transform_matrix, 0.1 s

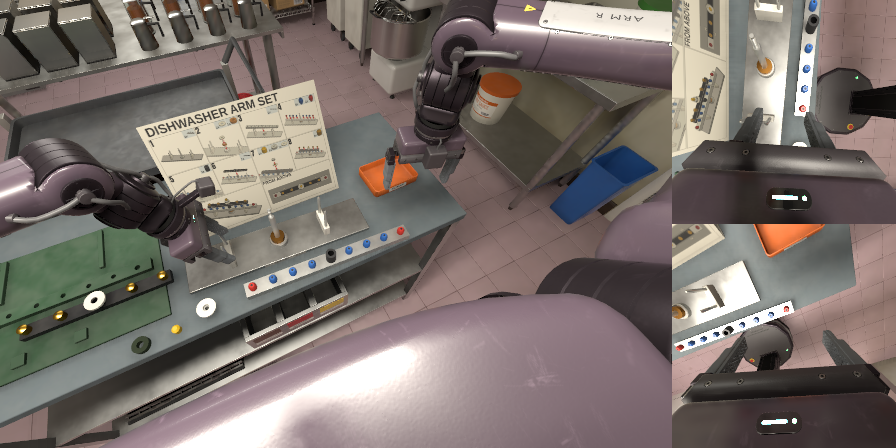R 419 -332 1023, -1 0 -100, -26 -97 0, 110. L 466 75 953, 1 -37 -93, -100 -1 -1, 60. Base. Camera 120 -28 1476, 49 -21 -85, -39 -92 0
right matrix: 0.967 -0.257 -0.006 0.419 -0.257 -0.967 0.000 -0.332 -0.006 0.001 -1.000 1.023; gripper: 0.110
left matrix: 0.002 -1.000 0.010 0.466 -0.928 -0.006 -0.373 0.075 0.374 -0.008 -0.928 0.953; gripper: 0.060
base: 0.000 0.000 0.000

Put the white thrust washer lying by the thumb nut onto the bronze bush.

right matrix: 0.967 -0.256 -0.006 0.419 -0.256 -0.967 0.000 -0.332 -0.006 0.001 -1.000 1.023
left matrix: 0.003 -1.000 0.005 0.442 -0.928 -0.005 -0.373 0.121 0.373 -0.003 -0.928 0.947
